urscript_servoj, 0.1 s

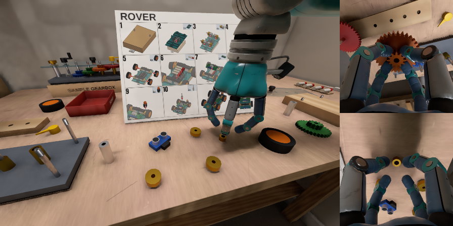R joints 71 48 -70 121 80 -90 -58, 365 -150 43, 0 0 -100, -81 59 0, 30, tips 0 -22 123, 21 0 123, 0 21 123, -21 0 123. L joints 60 83 -45 111 -84 97 -10, 416 389 155, 0 0 -100, 60 -80 0, 19, tips 0 17 123, 17 0 123, 0 -16 123, -17 0 123. Torso joints 403. Base. Head -5 31. Camera 167 -8 198, 85 -8 -52, -9 -100 0
servoj([1.2398, 0.8424, -1.2164, 2.1119, 1.3973, -1.5653, -1.0089]) # right
rq_move(195) # right
set_thumb([0.000, -0.022, 0.123]) # right
set_index([0.021, 0.000, 0.123]) # right
set_middle([0.000, 0.021, 0.123]) # right
set_ring([-0.021, 0.000, 0.123]) # right
servoj([1.0464, 1.4454, -0.7902, 1.9333, -1.4650, 1.6922, -0.1794]) # left
rq_move(216) # left
set_thumb([0.000, 0.017, 0.123]) # left
set_index([0.017, 0.000, 0.123]) # left
set_middle([0.000, -0.016, 0.123]) # left
set_ring([-0.017, 0.000, 0.123]) # left
set_torso([0.403])
set_base([0.000, 0.000, 0.0000])
set_head([-0.0887, 0.5416])

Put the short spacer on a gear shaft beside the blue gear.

servoj([1.2313, 0.8393, -1.2234, 2.1127, 1.3850, -1.5599, -1.0069]) # right
rq_move(194) # right
set_index([0.022, 0.000, 0.123]) # right
set_middle([0.000, 0.022, 0.123]) # right
set_ring([-0.022, 0.000, 0.123]) # right
rq_move(245) # left
set_thumb([0.001, 0.006, 0.118]) # left
set_index([0.001, -0.001, 0.115]) # left
set_middle([0.004, 0.003, 0.112]) # left
set_ring([-0.001, -0.001, 0.114]) # left
set_base([0.000, 0.000, 0.0003])
set_head([-0.0862, 0.5416])
